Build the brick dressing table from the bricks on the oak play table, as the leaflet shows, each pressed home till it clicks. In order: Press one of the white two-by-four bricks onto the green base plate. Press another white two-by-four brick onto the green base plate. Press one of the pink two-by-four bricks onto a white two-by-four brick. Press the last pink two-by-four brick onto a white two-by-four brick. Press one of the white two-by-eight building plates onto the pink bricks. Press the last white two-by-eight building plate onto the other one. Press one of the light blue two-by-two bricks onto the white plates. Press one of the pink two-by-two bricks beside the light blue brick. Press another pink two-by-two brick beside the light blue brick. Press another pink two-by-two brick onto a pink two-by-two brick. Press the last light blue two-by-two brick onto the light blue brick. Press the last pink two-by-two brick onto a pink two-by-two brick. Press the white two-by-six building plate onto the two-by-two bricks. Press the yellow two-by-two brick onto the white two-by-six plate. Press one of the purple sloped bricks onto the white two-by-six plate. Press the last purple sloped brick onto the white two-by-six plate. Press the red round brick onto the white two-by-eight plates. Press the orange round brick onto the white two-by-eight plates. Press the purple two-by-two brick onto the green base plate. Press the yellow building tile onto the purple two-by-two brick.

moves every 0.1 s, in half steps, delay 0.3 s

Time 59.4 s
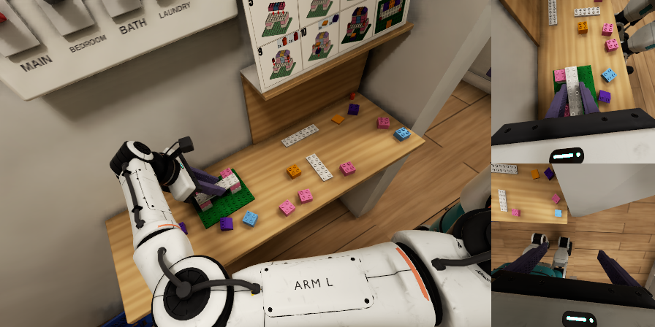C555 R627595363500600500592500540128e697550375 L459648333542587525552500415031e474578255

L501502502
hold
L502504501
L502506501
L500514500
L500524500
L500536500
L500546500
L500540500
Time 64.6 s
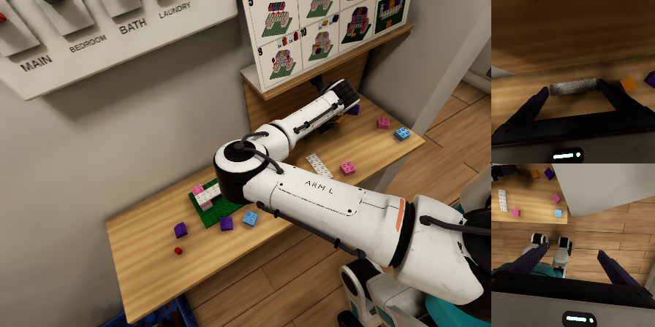C555 R627595363500600500592500540128e697550375 L522658384477588543588500547126e485584303

L500502500500500500460
L500502500500500500460
L500502500501500502460
hold
L499502498498500501490
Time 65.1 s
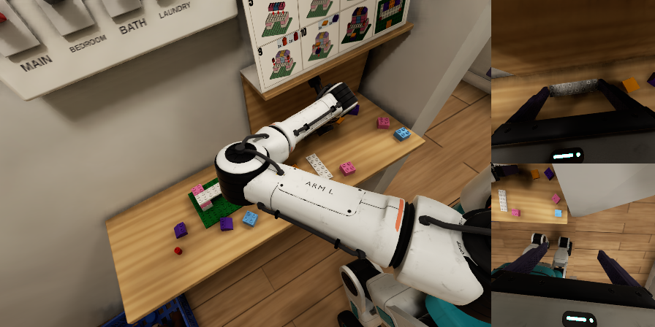C555 R627595363500600500592500540128e697550375 L521659384477587543588499547126e485585302

L499502498498500501490
L500502500498500501490
hold
hold
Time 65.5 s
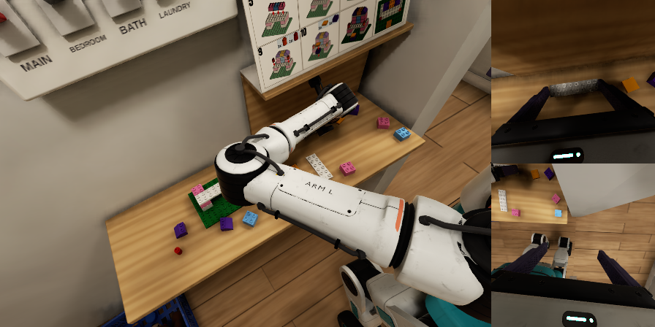C555 R627595363500600500592500540128e697550375 L521659384477587543588499547123e485585302

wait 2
L499488498
L498474492
L480460468
L457456442500498500500
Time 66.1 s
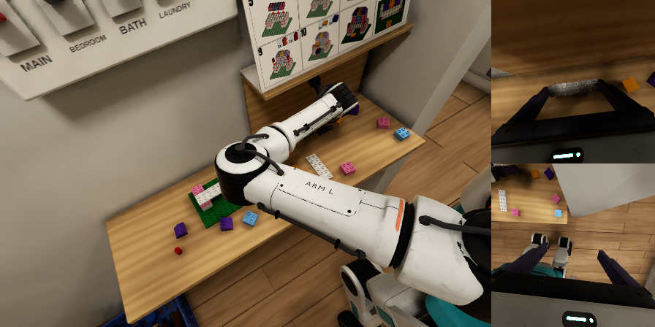C555 R627595363500600500592500540128e697550375 L521659384477588543588500547123e485584302

L438462425e455472405
L425470416500498500500e461476391
L414474417500496500500e467478376
L403478421
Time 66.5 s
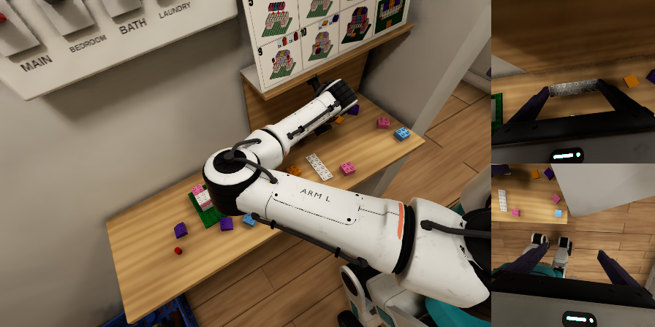C555 R627595363500600500592500540128e697550375 L515650375477587543588500548123e478579289

L395484427
L388484433498498501500
L386486440500496500490
L386488449500496500490
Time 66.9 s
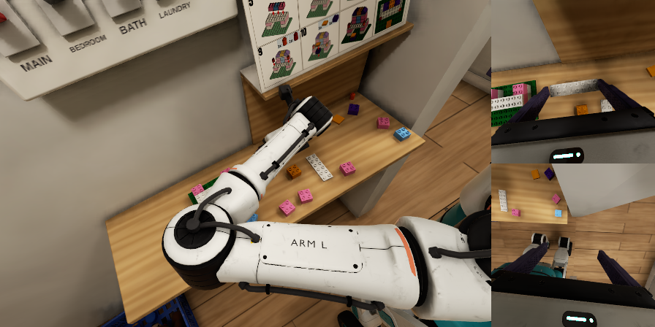C555 R627595363500600500592500540128e697550375 L492645355477587543587499549120e474576260

L385496457498496501490
L388504469
L414514478501498502500
L443518486
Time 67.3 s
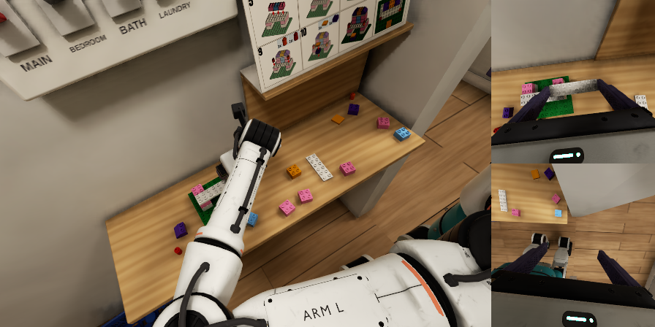C555 R627595363500600500592500540128e697550375 L470642344476587542586499551120e477575241

L473512494
L491504498
hold
hold
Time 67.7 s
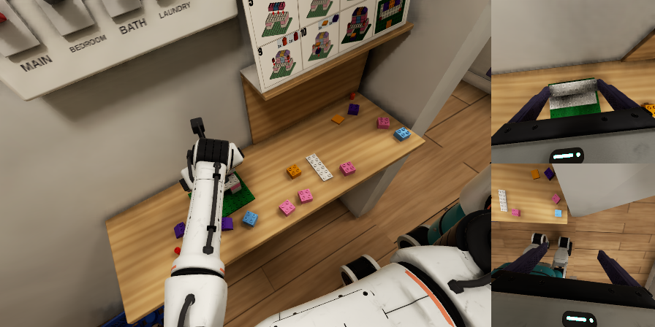C555 R627595363500600500592500540128e697550375 L453645340475587542586499552120e477575238

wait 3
L501502504
L501506504
L501508502
L499506498
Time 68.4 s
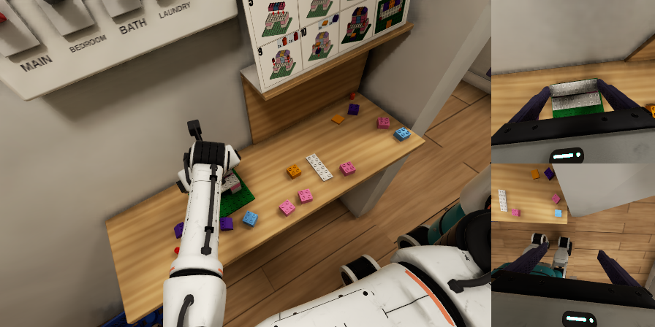C555 R627595363500600500592500540128e697550375 L453645340475587542586500552120e477575238

L499504498
L501502498
L501502496
L501502496
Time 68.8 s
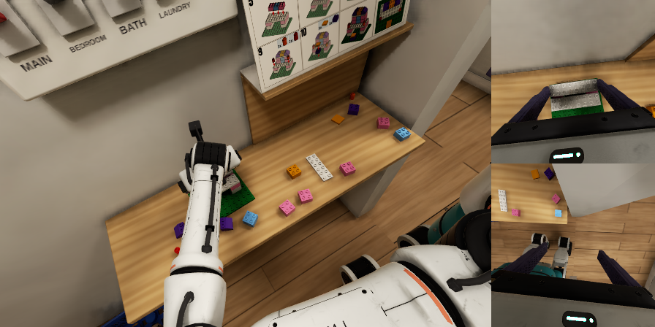C555 R627595363500600500592500540128e697550375 L453647340475587542586500552120e477575238

hold
hold
hold
hold
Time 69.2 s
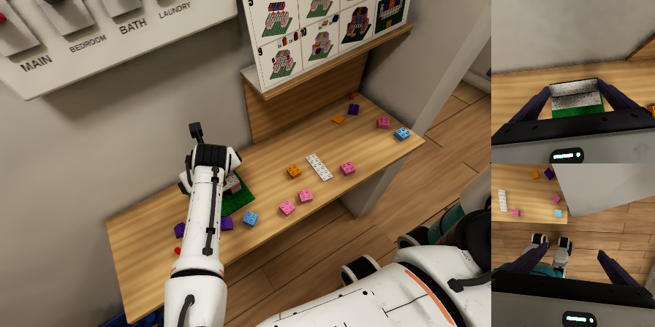C555 R627595363500600500592500540128e697550375 L453647340475587542586500552120e478575238

hold
L502502499501500498500
L504504499
L502504499
L499504498
L499504498
L499504498499500498500
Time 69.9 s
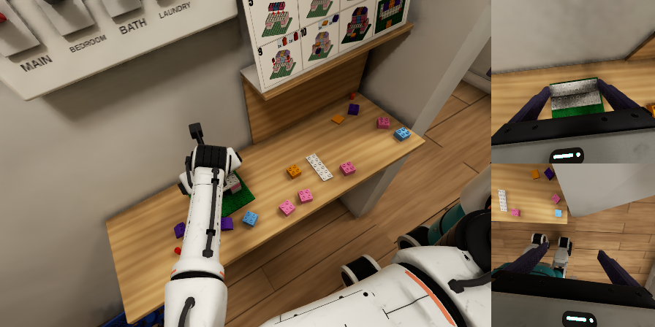C555 R627595363500600500592500540128e697550375 L453647340475587543586500551120e478575237

hold
hold
hold
L502502501
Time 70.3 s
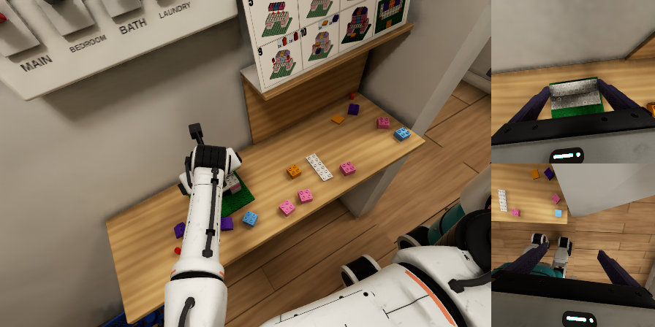C555 R627595363500600500592500540128e697550375 L453647339475587542586499551120e478575237

L504502501
hold
L502502499
L500504500
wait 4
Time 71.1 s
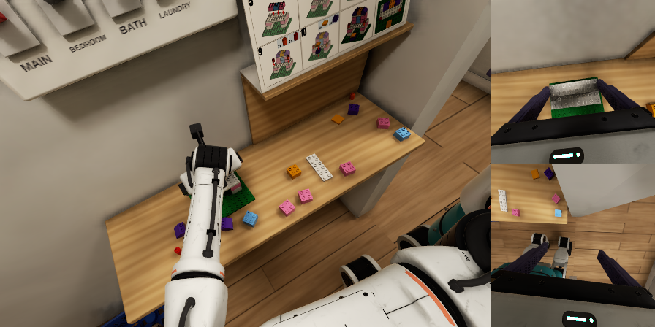C555 R627595363500600501592500540128e697550375 L454647339475587542586500551120e478575237

L501504502
L499502502
hold
hold
L501500502
L499500502
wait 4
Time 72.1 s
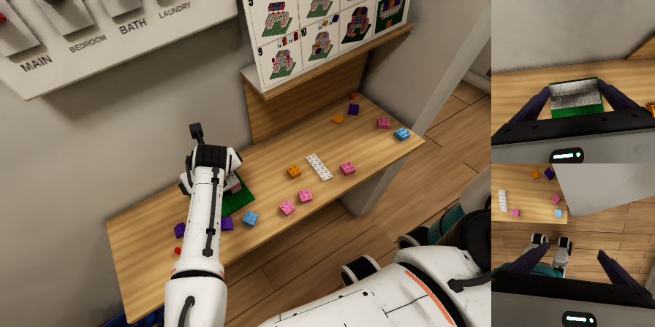C555 R627595363500600500592500540128e697550375 L454647339475587542586499551120e478575238

L500500500500500500515
hold
hold
hold
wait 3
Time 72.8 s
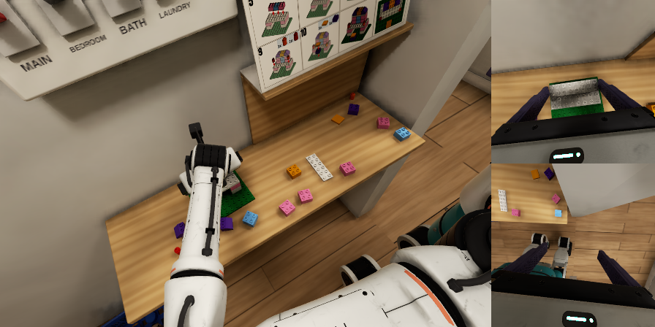C555 R627595363500600500592500540128e697550375 L454647340475587542586499551128e478575238

hold
L500492500
L500486500498500499460
L500488500483500491460
L500492500470500482460
Re498500501 L501496502464500477500e481490583
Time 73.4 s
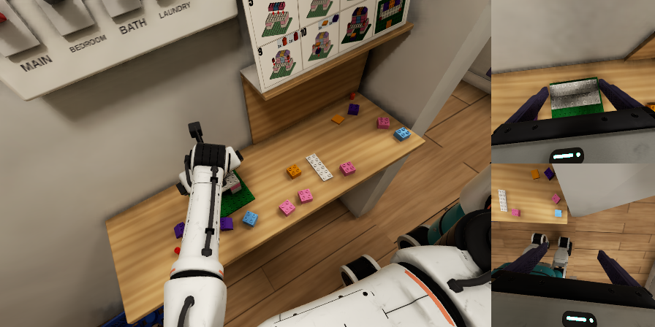C555 R627595363500600500592500540128e697550375 L454645339476588542586499551128e478575238

L500498500462500478474
L501500498461500481500
L503508497463500480500
L502514499478500488500
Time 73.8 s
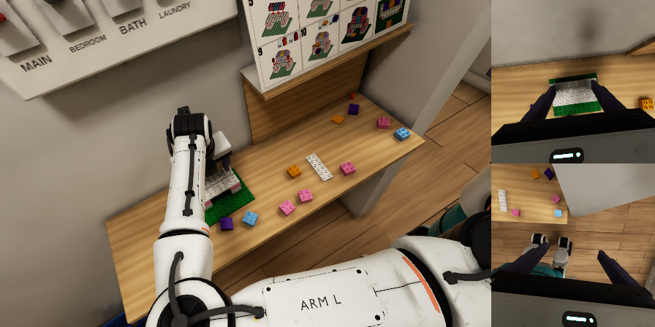C555 R627595363500600501592500540128e697550375 L453644340491598518586499551088e474574254

L499520498
L499526496
L498528499
L498534501500500500500
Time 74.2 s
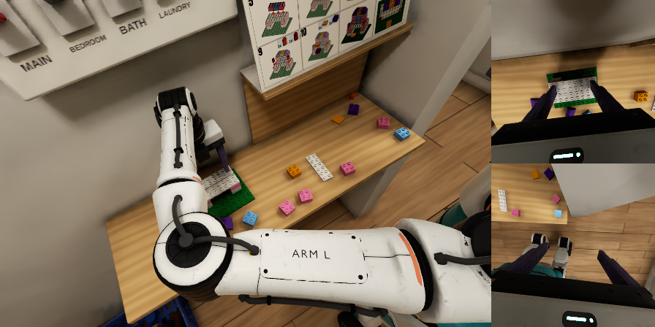C555 R627595363500600501592500540128e697550375 L454647339500600500586500551085e474574267

L498544501
L498540501
hold
hold
